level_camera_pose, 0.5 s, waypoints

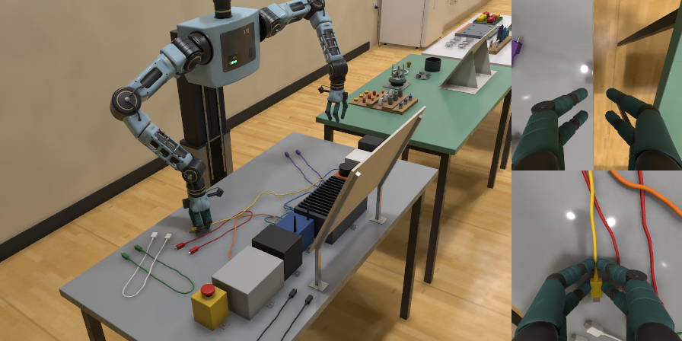R -246 1036 1463, 1 100 0, 42 0 -91, 0, tips 18 -9 132, 19 7 132, -19 13 131, -19 -15 130. L 307 930 2097, 0 100 0, 60 0 80, 24, tips 19 20 131, 19 -20 131, -19 -21 131, -19 21 131. Base. Camera 1051, -3 49 87, 100 6 0
R439759616501600500542500409000t500500500i500500500m500500500r500500500 L577733774500600500560500580024t500500500i500500500m500500500r500500500 B500500500

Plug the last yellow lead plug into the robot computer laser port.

R440750616500600500545500411000t500533477i500457462m500458468r500543469 L577732774500600500560500580024t500501500m500499500
